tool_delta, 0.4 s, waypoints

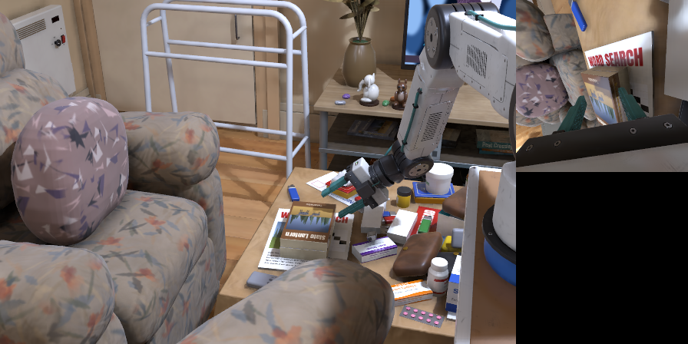R 163 799 1376, -77 62 14, 60 79 -15, 59. Camera 883, -1 46 89, 100 3 0

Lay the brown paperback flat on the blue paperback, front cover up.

R497454448500500500536
